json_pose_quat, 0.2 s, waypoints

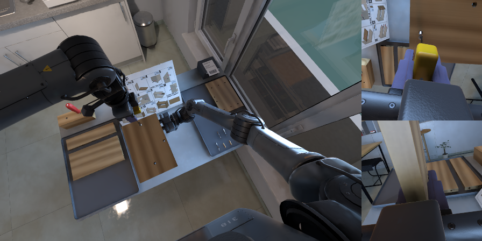R 466 38 207, 0 100 2, 100 0 0, 20. L 466 60 435, -3 -1 -100, -99 10 3, 26. Base. Camera 209 -21 961, 30 -13 -94, -40 -92 0
{"right": {"position": [0.466, 0.038, 0.207], "rotation": [0.507, -0.495, -0.494, -0.504], "gripper": 0.020}, "left": {"position": [0.466, 0.060, 0.435], "rotation": [0.014, 0.670, -0.742, -0.007], "gripper": 0.026}, "base": [0.000, 0.000, 0.000]}

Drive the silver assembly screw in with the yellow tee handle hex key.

{"right": {"position": [0.467, 0.039, 0.206], "rotation": [0.504, -0.499, -0.496, -0.501], "gripper": 0.000}, "left": {"position": [0.465, 0.060, 0.433], "rotation": [0.010, 0.640, -0.768, -0.009], "gripper": 0.000}}
